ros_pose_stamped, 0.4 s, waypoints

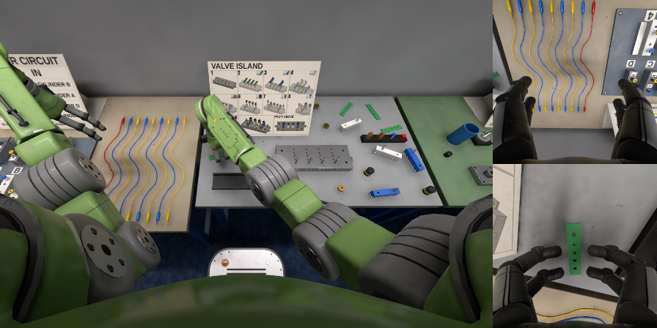R 538 113 22, 0 0 -100, -94 -34 0, 33, tips 18 -25 131, 18 25 131, -18 25 131, -18 -24 130. L 466 516 259, 0 0 -100, 0 100 0, 126, tips 18 74 147, 18 -74 147, -18 -74 147, -18 74 147. Base. Head 0 62. Camera 98 3 752, 47 0 -88, 0 -100 0
right_pose: {position: {x: 0.5384, y: 0.1130, z: 0.0219}, orientation: {x: 0.819, y: -0.574, z: 0.000, w: 0.002}}
right_gripper: {position: 0.0333}
right_thumb: {thumb_x: 0.0184, thumb_y: -0.0246, thumb_z: 0.1306}
right_index: {index_x: 0.0184, index_y: 0.0247, index_z: 0.1308}
right_middle: {middle_x: -0.0184, middle_y: 0.0247, middle_z: 0.1308}
right_ring: {ring_x: -0.0184, ring_y: -0.0244, ring_z: 0.1302}
left_pose: {position: {x: 0.4656, y: 0.5155, z: 0.2585}, orientation: {x: 0.000, y: -1.000, z: 0.000, w: 0.000}}
left_gripper: {position: 0.1261}
left_thumb: {thumb_x: 0.0184, thumb_y: 0.0740, thumb_z: 0.1466}
left_index: {index_x: 0.0184, index_y: -0.0741, index_z: 0.1465}
left_middle: {middle_x: -0.0184, middle_y: -0.0741, middle_z: 0.1465}
left_ring: {ring_x: -0.0184, ring_y: 0.0741, ring_z: 0.1465}
base: {forward: 0.0000, left: 0.0000, turn_left: 0.000}
head: {pan: 0.001, tilt: 1.082}

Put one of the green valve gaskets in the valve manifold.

right_pose: {position: {x: 0.5376, y: 0.1125, z: -0.0058}, orientation: {x: 0.818, y: -0.575, z: 0.001, w: 0.002}}
right_gripper: {position: 0.0330}
right_index: {index_x: 0.0184, index_y: 0.0247, index_z: 0.1310}
right_middle: {middle_x: -0.0184, middle_y: 0.0247, middle_z: 0.1310}
right_ring: {ring_x: -0.0184, ring_y: -0.0246, ring_z: 0.1303}
left_pose: {position: {x: 0.4657, y: 0.5156, z: 0.2584}, orientation: {x: 0.000, y: -1.000, z: -0.001, w: 0.001}}
base: {forward: 0.0001, left: 0.0000, turn_left: 0.000}
head: {pan: 0.000, tilt: 1.081}
